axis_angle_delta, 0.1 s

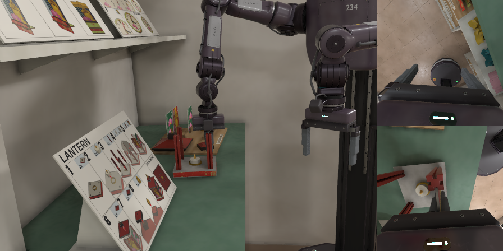R 466 -314 81, 1 0 -100, -68 73 0, 2. L 503 144 160, 0 0 -100, 0 -100 0, 110. Base. Camera 1336 541 479, -65 -72 -25, -73 68 -7

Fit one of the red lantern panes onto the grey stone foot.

right position: 0.0 0.0 0.0; rotation: -0.71 -0.69 -0.15 0.1; gripper: 1.6
left position: 0.0 0.0 0.0; rotation: -0.30 -0.95 -0.07 0.1
base: 0.0 0.0 0.0
